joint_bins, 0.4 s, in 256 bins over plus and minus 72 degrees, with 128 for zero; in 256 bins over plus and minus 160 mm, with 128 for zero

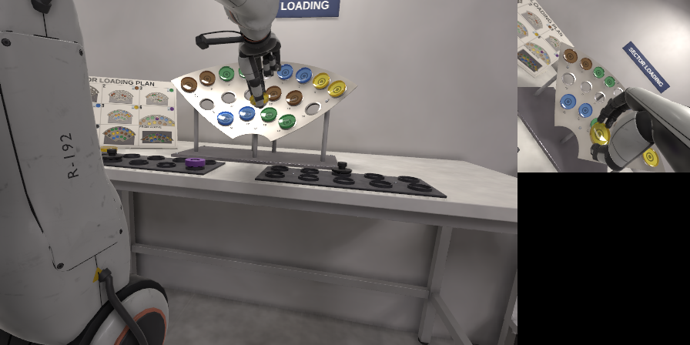R joints 9 -13 100 21 33 -55, 664 -26 1054, 54 -10 -83, 82 28 50, 46, tips 21 32 176, 34 99 178, 8 99 178, -14 60 79, -31 60 72. Torso joints 203. Base. Camera -144 -202 1007, 96 20 -21, 21 -98 5

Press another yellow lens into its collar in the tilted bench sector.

129 140 119 182 130 61 57 128 128 128 128 128 128 128 128 128 128 128 128 128 128 128 128 128 128 128
